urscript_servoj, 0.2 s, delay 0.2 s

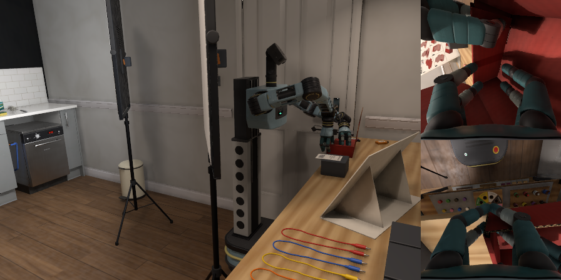R joints 111 -3 -120 97 109 -59 5, 362 64 855, 1 -1 -100, 10 99 -1, 0, tips 19 -7 130, 19 4 130, -19 9 128, -19 -12 129. L joints 30 59 -47 113 -83 46 134, 456 99 870, 22 -78 -58, -17 56 -82, 39, tips 18 25 131, 19 -30 132, -19 -22 130, -19 26 131. Torso joints 654. Base. Camera 742 -1769 1392, -52 82 -25, 85 53 -4
servoj([1.9298, -0.0463, -2.0890, 1.7017, 1.9038, -1.0355, 0.0912]) # right
rq_move(255) # right
set_thumb([0.019, -0.007, 0.130]) # right
set_index([0.019, 0.004, 0.130]) # right
set_middle([-0.019, 0.009, 0.128]) # right
set_ring([-0.019, -0.012, 0.129]) # right
servoj([0.5304, 1.0242, -0.8206, 1.9648, -1.4445, 0.7971, 2.3324]) # left
rq_move(166) # left
set_thumb([0.018, 0.025, 0.131]) # left
set_index([0.019, -0.030, 0.132]) # left
set_middle([-0.019, -0.022, 0.130]) # left
set_ring([-0.019, 0.026, 0.131]) # left
set_torso([0.654])
set_base([0.000, 0.000, 0.0000])

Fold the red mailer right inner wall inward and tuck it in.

servoj([1.9244, -0.0481, -2.0882, 1.6937, 1.9070, -1.0365, 0.0839]) # right
set_thumb([0.019, 0.004, 0.125]) # right
set_index([0.019, -0.013, 0.120]) # right
set_middle([-0.019, -0.003, 0.123]) # right
set_ring([-0.019, 0.003, 0.123]) # right
servoj([0.5315, 1.0216, -0.8362, 1.9569, -1.4739, 0.7988, 2.3417]) # left
rq_move(197) # left
set_index([0.019, -0.001, 0.124]) # left
set_middle([-0.019, -0.025, 0.131]) # left
set_base([0.000, 0.000, 0.0003])
